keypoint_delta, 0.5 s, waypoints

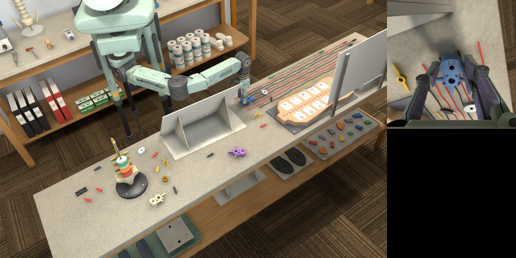R 140 1231 1422, 0 100 0, -16 0 99, 43. Base. Camera 2039, -8 71 70, 99 11 0

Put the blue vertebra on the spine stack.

R500352500468500508531500493 B500500500
